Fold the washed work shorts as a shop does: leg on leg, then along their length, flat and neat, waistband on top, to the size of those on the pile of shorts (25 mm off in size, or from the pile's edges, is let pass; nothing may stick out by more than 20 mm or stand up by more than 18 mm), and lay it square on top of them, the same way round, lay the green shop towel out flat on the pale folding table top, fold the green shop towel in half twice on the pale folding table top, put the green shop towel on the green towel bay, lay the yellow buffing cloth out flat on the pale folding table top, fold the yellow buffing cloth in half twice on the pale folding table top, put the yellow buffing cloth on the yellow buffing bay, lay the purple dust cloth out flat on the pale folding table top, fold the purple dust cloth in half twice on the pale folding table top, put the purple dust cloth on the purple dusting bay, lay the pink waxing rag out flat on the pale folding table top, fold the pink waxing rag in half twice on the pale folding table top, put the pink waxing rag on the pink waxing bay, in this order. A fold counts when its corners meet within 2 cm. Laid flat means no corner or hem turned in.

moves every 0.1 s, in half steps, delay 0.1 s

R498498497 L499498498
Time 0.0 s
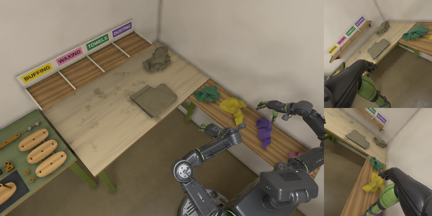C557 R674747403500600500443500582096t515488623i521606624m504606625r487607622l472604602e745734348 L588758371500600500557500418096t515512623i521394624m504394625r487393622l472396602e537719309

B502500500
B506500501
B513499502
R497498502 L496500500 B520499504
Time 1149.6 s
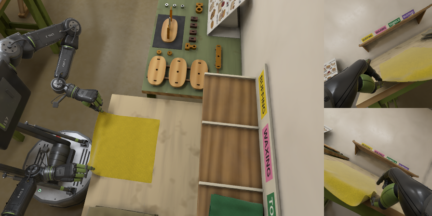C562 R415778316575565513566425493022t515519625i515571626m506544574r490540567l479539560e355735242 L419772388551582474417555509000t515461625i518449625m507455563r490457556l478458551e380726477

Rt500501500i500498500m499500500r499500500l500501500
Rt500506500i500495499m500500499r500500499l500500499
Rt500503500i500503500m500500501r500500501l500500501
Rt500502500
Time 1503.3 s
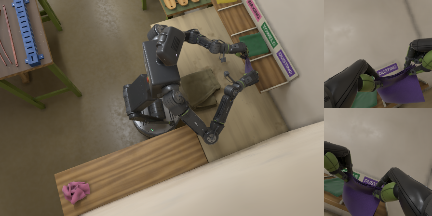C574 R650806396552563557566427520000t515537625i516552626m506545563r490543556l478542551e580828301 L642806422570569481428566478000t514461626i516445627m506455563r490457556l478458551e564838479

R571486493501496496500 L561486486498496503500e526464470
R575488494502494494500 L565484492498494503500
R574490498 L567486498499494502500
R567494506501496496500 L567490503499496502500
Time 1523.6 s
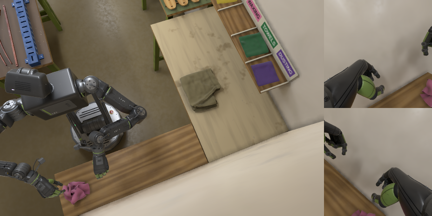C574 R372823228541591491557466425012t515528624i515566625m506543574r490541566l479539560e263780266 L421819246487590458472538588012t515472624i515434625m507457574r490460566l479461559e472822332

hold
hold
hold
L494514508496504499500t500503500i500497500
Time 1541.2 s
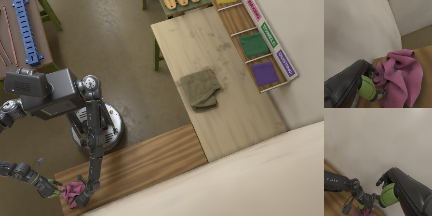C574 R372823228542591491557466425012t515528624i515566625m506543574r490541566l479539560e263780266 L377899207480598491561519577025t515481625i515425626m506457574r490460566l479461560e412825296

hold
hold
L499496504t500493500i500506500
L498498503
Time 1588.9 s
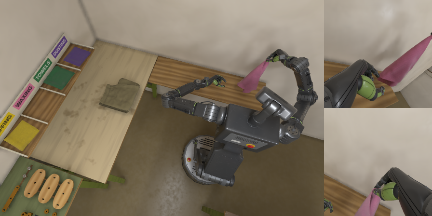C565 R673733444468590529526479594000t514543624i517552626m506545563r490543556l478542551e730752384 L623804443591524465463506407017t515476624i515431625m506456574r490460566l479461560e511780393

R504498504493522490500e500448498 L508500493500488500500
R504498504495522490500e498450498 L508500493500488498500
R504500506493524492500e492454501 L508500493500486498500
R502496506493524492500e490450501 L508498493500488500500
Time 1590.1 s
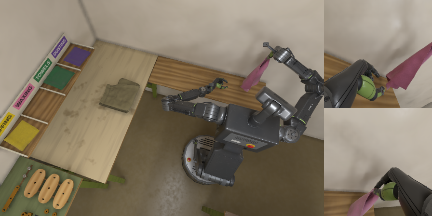C565 R676734450499598522569485571000t514543624i517552626m506545563r490543556l478542551e721719384 L628805441597523492491505401017t515476624i515431625m506456574r490460566l479461560e512785390

R508498505494524500500e474468502 L509500491500488498500
R506498506494526500500e470468502 L511500491500490500500
R506500506494524500500e468468502 L510500493500490500500
R507500508492524501500e466470502 L512500493500488500500
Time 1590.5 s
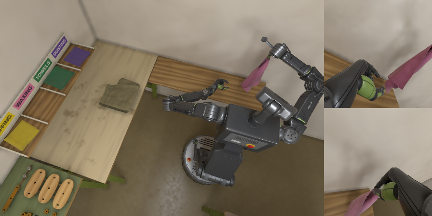C565 R678735451502598518580488559000t514543624i517552626m506545563r490543556l478542551e716714384 L630805440598522499498505400017t515476624i515431625m506456574r490460566l479461560e513787390

R505498508492524501500e462472502 L513500489500488500500e510510507
R507498508494524500500e462474502 L513498491500490500500
R506498506494524500500e462478502 L512498493500490500500
R508498505494524500500e462480504 L514500493498490500500
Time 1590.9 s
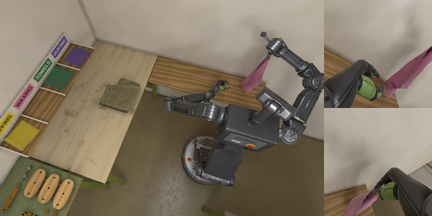C565 R679735454504599512589491544000t514543624i517552626m506545563r490543556l478542551e709707384 L632805440597522507506504400017t515476624i515431625m506456574r490460566l479461560e515789391

R508498505494524500500e460482505 L514500493500488500500
R506500506494524500500e456486507 L512500493500488498500
R506500506494524500500e454490507 L511500491500490500500
R506498506494524500500e456492509 L511498491500490500500
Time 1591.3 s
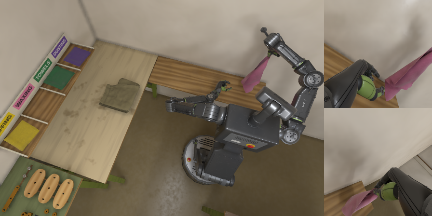C565 R680735455505600506596493528000t514543624i517552626m506545563r490543556l478542551e700703385 L635806439597521515515504401017t515476624i515431625m506456574r490460566l479461560e519794390

R506498504496520500500 L511500491500490500500
R504498502496516500500 L510502493500492500500
R504500500496512500500 L510500493
L506498496500498500500
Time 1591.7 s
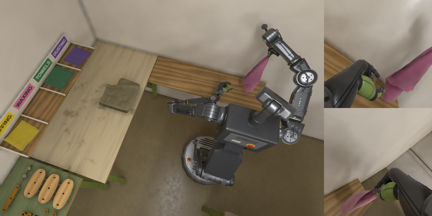C565 R681735457505600501599494513000t514543624i517552626m506545563r490543556l478542551e692703388 L637806438595521521521504402017t515476624i515431625m506456574r490460566l479461560e523799389

R502498496500502500500
R502498496
hold
hold
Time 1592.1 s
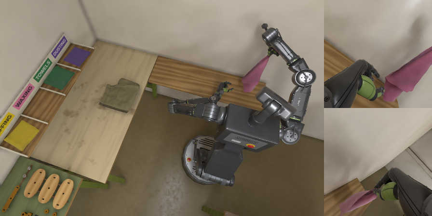C565 R681735456506600501599494512000t514543624i517552626m506545563r490543556l478542551e691704388 L637806438595521522521503402017t515476624i515431625m506456574r490460566l479461560e523799389

hold
hold
R504500496
hold
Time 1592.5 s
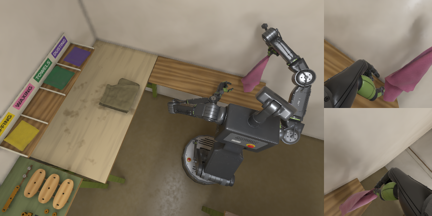C565 R681735457506600501599494513000t514543624i517552626m506545563r490543556l478542551e691704388 L637806438595521522521503402017t515476624i515431625m506456574r490460566l479461560e523799389

hold
hold
hold
hold
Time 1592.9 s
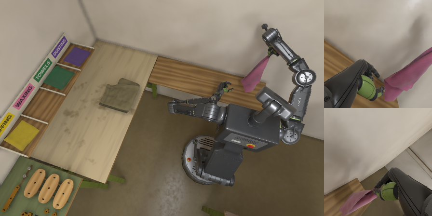C565 R681736456506600501599494513000t514543624i517552626m506545563r490543556l478542551e692704388 L637806438595521522521503402017t515476624i515431625m506456574r490460566l479461560e523799389

hold
hold
hold
hold
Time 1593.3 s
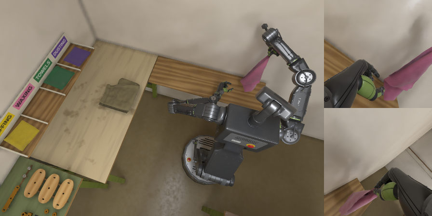C565 R681736456506600501599494513000t514543624i517552626m506545563r490543556l478542551e692704388 L637806438595521522521503402017t515476624i515431625m506456574r490460566l479461560e523799389

hold
hold
hold
hold
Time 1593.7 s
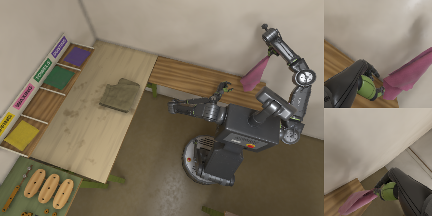C565 R681736456506600501599494513000t514543624i517552626m506545563r490543556l478542551e692704388 L637806438595521522521503402017t515476624i515431625m506456574r490460566l479461560e523799389

hold
hold
hold
hold
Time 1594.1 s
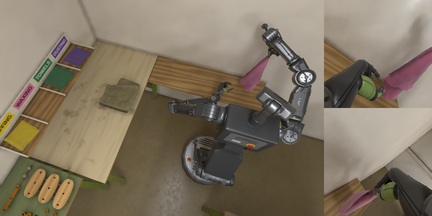C565 R681736456506600501599494513000t514543624i517552626m506545563r490543556l478542551e692704388 L637806438595521522521503402017t515476624i515431625m506456574r490460566l479461560e523799389

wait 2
L508498503500498498500
L517500511
L526500524500500498500
L534500534500500496500
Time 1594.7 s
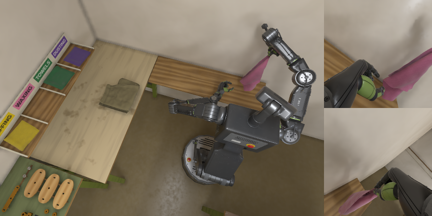C565 R681736456506600501599494513000t514543624i517552626m506545563r490543556l478542551e692704388 L639806439595520522522503403017t515476624i515431625m506456574r490460566l479461560e525800390

R502498498 L538502536500498496500
L538502534500498496500
L534502534500498496500
L535504538498498496500
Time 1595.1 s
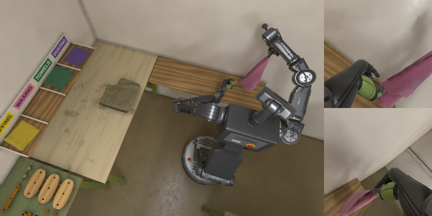C565 R681736457506600501599494513000t514543624i517552626m506545563r490543556l478542551e692704388 L646807447596518523523502403017t515476624i515431625m506456574r490460566l479461560e533804394

L537504540498498496500
L537502538500498496500
L528500528
L519498519500498498500
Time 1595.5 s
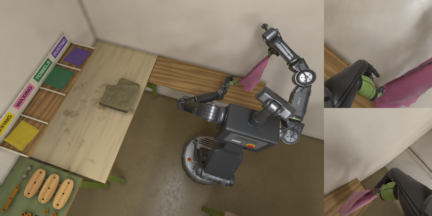C565 R681736457506600501599494513000t514543624i517552626m506545563r490543556l478542551e692704388 L654808456596515524524500403017t515476624i515431625m506456574r490460566l479461560e542807399

L509498507
hold
L500498498
hold
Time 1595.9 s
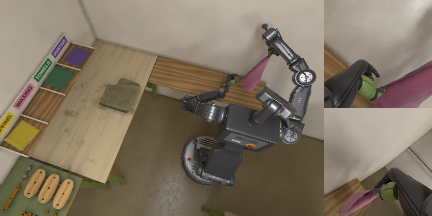C565 R681735457506600501599494513000t514543624i517552626m506545563r490543556l478542551e692704388 L656808459596514525525500403017t515476624i515431625m506456574r490460566l479461560e545807400

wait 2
L504498498
L508498499
L514496501
L520496503
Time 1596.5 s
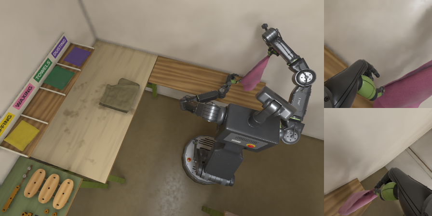C565 R681736457506600501599494513000t514543624i517552626m506545563r490543556l478542551e692704388 L657808459596514525525500403017t515476624i515431625m506456574r490460566l479461560e547808400

L520496503
L518498505
L516498507
L516496507
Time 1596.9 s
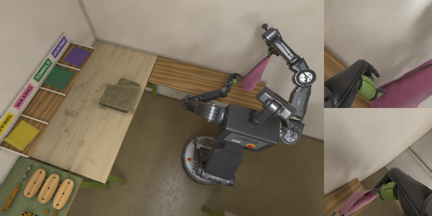C565 R681736457506600501599494513000t514543624i517552626m506545563r490543556l478542551e692704388 L661808461596514525525500403017t515476624i515431625m506456574r490460566l479461560e550808402

L514496505
L512496503
hold
L502496498
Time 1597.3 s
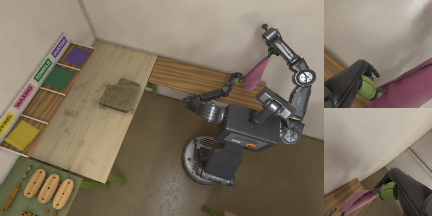C565 R681736457506600501599494513000t514543624i517552626m506545563r490543556l478542551e692704388 L664808462596514525525500403017t515476624i515431625m506456574r490460566l479461560e553808403

hold
hold
hold
hold
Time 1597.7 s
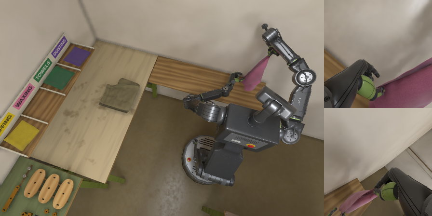C565 R681736457506600501599494513000t514543624i517552626m506545563r490543556l478542551e692704388 L664808462596514525525500403017t515476624i515431625m506456574r490460566l479461560e553808403

hold
hold
hold
hold
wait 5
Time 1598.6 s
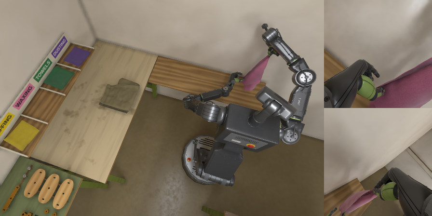C565 R681736457506600501599494513000t514543624i517552626m506545563r490543556l478542551e692704388 L664808462596514525525500403017t515476624i515431625m506456574r490460566l479461560e553808403

hold
hold
hold
hold
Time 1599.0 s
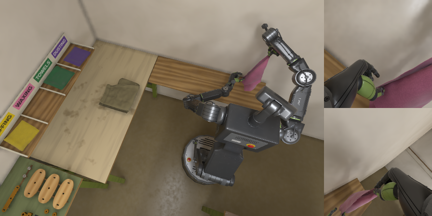C565 R681736457506600501599494513000t514543624i517552626m506545563r490543556l478542551e692704388 L664808462596514525525500403017t515476624i515431625m506456574r490460566l479461560e553808403

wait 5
L504498496t500496500i500504500
L506500494
L506500494t500496500i500504500
L506500494t500497500i500504500
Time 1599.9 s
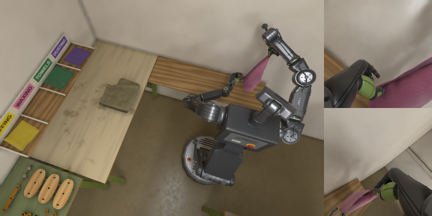C565 R681736457506600501599494513000t514543624i517552626m506545563r490543556l478542551e692704388 L665808462596514525525500403013t515473624i515434625m506456574r490460566l479461560e554808403

Lt500497500i500504500
L506500494t500497500i500504500
L506500494t500497500i501504500
L507500491t500497500i501504500
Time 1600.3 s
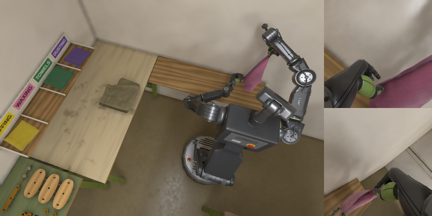C565 R681736457506600501599494513000t514543624i517552626m506545563r490543556l478542551e692704388 L666808461596514525525500403007t515469624i515438625m506456574r490460566l479461560e554809403

L507498491t500497500i501504500
L506498494t500496500i500504500
L504498496i500504500
L502498496t500496500i500504500
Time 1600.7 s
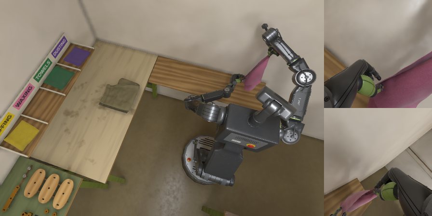C565 R681736457506600501599494513000t514543624i517552626m506545563r490543556l478542551e692704388 L667808460596514525525500403001t515466624i516443625m506456574r490460566l479461560e556809402

Lt500496500i501505500
Lt500496500i501505500
Lt500496500i501505499
Lt500495500i501506498
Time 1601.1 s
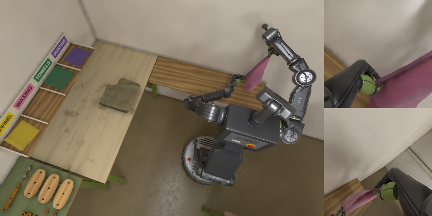C565 R681736457506600501599494513000t514543624i517552626m506545563r490543556l478542551e692704388 L667808460596514525525500403000t515462625i517447626m506456574r490460566l479461560e556810402

Li500502500
Lt500492498i500506498r500500499l500500499
Lt501486496i502511496m500500497r500500497l500500498
Lt501486495i502514494l501500497
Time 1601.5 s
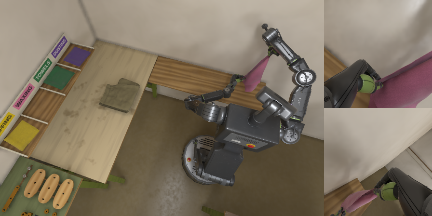C565 R681736457506600501599494513000t514543624i517552626m506545563r490543556l478542551e692704388 L667808460596514525525500403000t515462625i517448626m506456574r490460566l479461559e556810402

Lm500500497r500500497
Li502514495m500500497r500500497l501500498
Lm500500497r500500497l500500498
Lm500500497r500500497l500500498
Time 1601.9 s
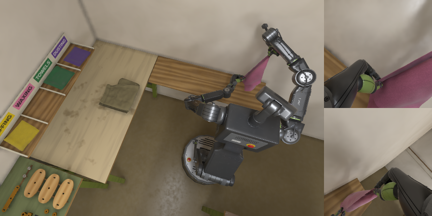C565 R681736457506600501599494513000t514543624i517552626m506545563r490543556l478542551e692704388 L667808460596514525525500403000t515461625i517449626m506456570r490460562l479460556e556810402

Lm500500497r500500497l500500498
Lm500500497r500499497l500499498
Lm500500497l500499498
Lm500500497r500499498l500499498
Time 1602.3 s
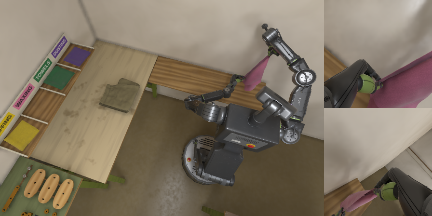C565 R681736457506600501599494513000t514543624i517552626m506545563r490543556l478542551e692704388 L667808460596514525525500403000t515461625i517450625m506456566r490460559l479460554e556810402

Lm500499498r500499498
R504498494502498502500 L496494498500504500500m500499498l500499499
R505500490502494502500e513490487 L488490497500510500500r500499499l500499499
R509500485504488502500 L480484497500514502500r500498499
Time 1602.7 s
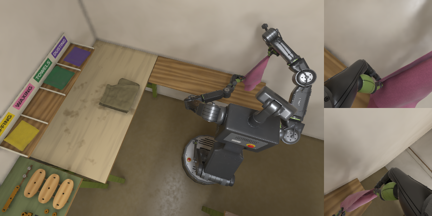C565 R681736456505600501599495513000t514543624i517552626m506545563r490543556l478542551e692703387 L667808460596514524524500403000t515461625i517450625m506455563r490459557l478459552e555809403

R513498479504484502500e538480473 L474478496500520502500
R516498475506482504500 L472474498500524504500
R516500473506480504500 L468476498500528504500e444434534
R514504473506478504500 L466476496500528504500e442424534
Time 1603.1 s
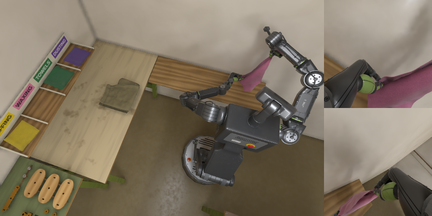C565 R683736453503600505597496524000t514543624i517552626m506545563r490543556l478542551e701699382 L661804459598515510510500401000t515461625i517450625m506455562r490457556l478458551e545802407

R512504473506478504500 L466472496500528504500
R514504473506478504500 L466470494502528506500e454422527
R514504475506478502500 L466472494505528508500
R515504477504478502500 L468472494505528508500
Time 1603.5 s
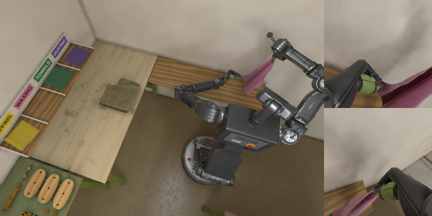C565 R686737448500599510592496539000t514543624i517552626m506545563r490543556l478542551e713698375 L654799458598518490490501401000t515461625i517450625m506455562r490457556l478458551e534786413

R513504477504480504500 L470470494505528508500
R513506477506480504500 L470468494507528508500
R512508475506478504500 L472468494507528508500
R510508475506478504500e542510467 L471466492509522511500e482444505
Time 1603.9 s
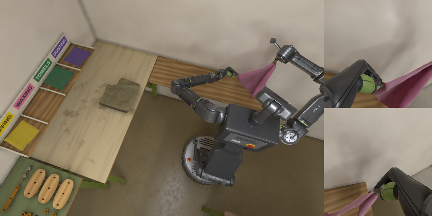C565 R689739444496599514585496553000t513543624i517552626m506545563r490543556l478542551e722700369 L647794456593524471469503405000t515460625i517450625m506455562r490457556l478458551e527771416

R510510475506478504500 L471462490513516517500
R510510473506476504500 L471458490515512521500e482428501
R510510473506476504500e544532473 L473456490517510521500
R508512475506478504500 L475460490517508521500
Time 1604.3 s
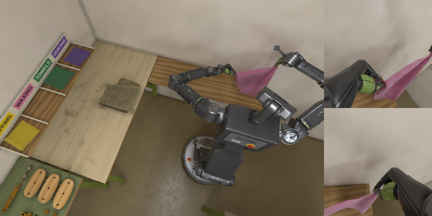C565 R690741439491598518574495567000t513543624i517552626m506545563r490543556l478542551e732704361 L640786455585537462457507410000t514460625i517450625m506455562r490457556l478458551e523757416

R507514480506478504500 L477458489517508521500
R505516480506478504500 L477460487518504523500e491428489
R503512480506478504500 L479458485516500523500
R503512480506478502500 L481458485516496523500
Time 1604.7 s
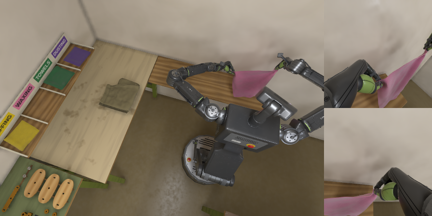C565 R692745435486597520563493578000t513543624i517552626m506545563r490543556l478542551e740710355 L634779453575555464451511413000t514460625i517450625m506455562r490457556l478458551e520742414

R503514480506480502500 L483460485516494525500e507406478
R503514482506480504500 L485458485518494525500
R501514480506480504500 L487460485516494523500e510428473
R499514480506478504500 L487458483516494523500e504446474
